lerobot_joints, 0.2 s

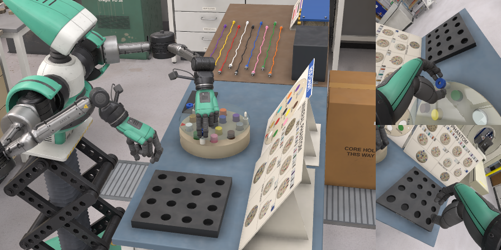R joints 103 92 -69 126 84 -80 33, 433 -342 181, 0 0 -100, 100 1 0, 31, tips 15 24 124, 23 70 125, 6 70 125, -10 40 66, -22 39 59. L joints 98 23 -82 80 102 -64 -22, 542 -50 97, -1 1 -100, -23 97 2, 30, tips 15 -24 124, 24 -69 125, 5 -68 125, -10 -43 56, -22 -42 51. Torso joints 230. Base. Camera 849 -1539 1039, -20 83 -52, 98 20 -5
{"right_j1.pos": 103.0, "right_j2.pos": 92.2, "right_j3.pos": -69.5, "right_j4.pos": 125.5, "right_j5.pos": 84.5, "right_j6.pos": -79.9, "right_j7.pos": 33.2, "right_grip.pos": 32, "right_thumb_x.pos": 14.8, "right_thumb_y.pos": 24.2, "right_thumb_z.pos": 124.0, "right_index_x.pos": 23.4, "right_index_y.pos": 69.5, "right_index_z.pos": 124.9, "right_middle_x.pos": 6.0, "right_middle_y.pos": 70.0, "right_middle_z.pos": 125.1, "right_ring_x.pos": -10.0, "right_ring_y.pos": 40.2, "right_ring_z.pos": 65.8, "right_little_x.pos": -21.7, "right_little_y.pos": 39.1, "right_little_z.pos": 59.2, "left_j1.pos": 98.4, "left_j2.pos": 22.9, "left_j3.pos": -81.8, "left_j4.pos": 79.8, "left_j5.pos": 101.7, "left_j6.pos": -64.4, "left_j7.pos": -21.6, "left_grip.pos": 31, "left_thumb_x.pos": 15.3, "left_thumb_y.pos": -24.0, "left_thumb_z.pos": 124.0, "left_index_x.pos": 24.0, "left_index_y.pos": -69.3, "left_index_z.pos": 125.0, "left_middle_x.pos": 5.4, "left_middle_y.pos": -68.5, "left_middle_z.pos": 125.3, "left_ring_x.pos": -9.9, "left_ring_y.pos": -42.7, "left_ring_z.pos": 56.1, "left_little_x.pos": -22.2, "left_little_y.pos": -41.9, "left_little_z.pos": 51.2, "t1.pos": 230.4, "forward.pos": 0.0, "left.pos": 0.0, "turn_left.pos": 0.0}

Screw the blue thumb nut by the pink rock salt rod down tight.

{"right_j1.pos": 103.0, "right_j2.pos": 92.1, "right_j3.pos": -69.5, "right_j4.pos": 125.5, "right_j5.pos": 84.5, "right_j6.pos": -79.9, "right_j7.pos": 33.2, "right_grip.pos": 31, "right_thumb_x.pos": 15.1, "right_thumb_y.pos": 24.5, "right_thumb_z.pos": 124.1, "right_index_x.pos": 23.4, "right_index_y.pos": 69.4, "right_index_z.pos": 125.0, "right_middle_x.pos": 6.0, "right_middle_y.pos": 69.8, "right_middle_z.pos": 125.1, "right_ring_x.pos": -10.0, "right_ring_y.pos": 40.3, "right_ring_z.pos": 65.8, "right_little_x.pos": -21.5, "right_little_y.pos": 39.1, "right_little_z.pos": 59.1, "left_j1.pos": 103.5, "left_j2.pos": 26.3, "left_j3.pos": -88.5, "left_j4.pos": 91.8, "left_j5.pos": 83.7, "left_j6.pos": -58.6, "left_j7.pos": 19.1, "left_grip.pos": 33, "left_thumb_x.pos": 15.6, "left_thumb_y.pos": -23.1, "left_thumb_z.pos": 124.3, "left_index_x.pos": 24.0, "left_index_y.pos": -69.9, "left_index_z.pos": 125.0, "left_middle_x.pos": 6.4, "left_middle_y.pos": -70.5, "left_middle_z.pos": 125.3, "left_ring_x.pos": -9.9, "left_ring_y.pos": -40.7, "left_ring_z.pos": 62.1, "left_little_x.pos": -22.2, "left_little_y.pos": -40.9, "left_little_z.pos": 55.2, "t1.pos": 230.4, "forward.pos": 0.1, "left.pos": 0.1, "turn_left.pos": 0.0}
